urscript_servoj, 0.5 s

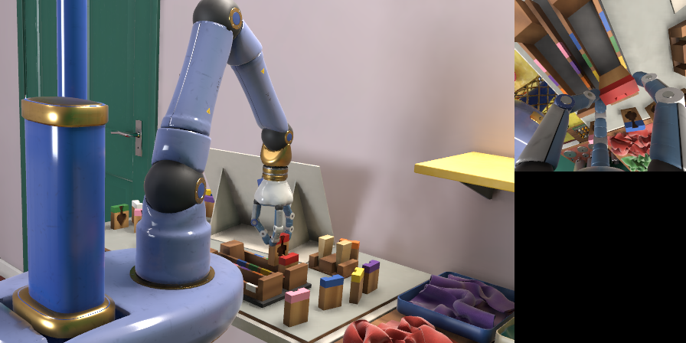R joints -23 19 -15 127 8 35 61, 409 59 130, 0 0 -100, 52 -85 0, 35, tips 0 -8 146, 52 30 148, -7 5 146. Torso joints 575. Base. Camera -627 -831 574, 72 66 -20, 68 -73 6
servoj([-0.4037, 0.3252, -0.2617, 2.2172, 0.1359, 0.6134, 1.0640])
rq_move(193)
set_thumb([0.000, -0.008, 0.146])
set_index([0.052, 0.030, 0.148])
set_middle([-0.007, 0.005, 0.146])
set_torso([0.575])
set_base([0.000, 0.000, 0.0000])

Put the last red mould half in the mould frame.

servoj([-0.3940, 0.3268, -0.2666, 2.2292, 0.1391, 0.5955, 1.0574])
rq_move(219)
set_thumb([0.000, -0.005, 0.145])
set_index([0.044, 0.026, 0.149])
set_middle([-0.002, 0.004, 0.145])
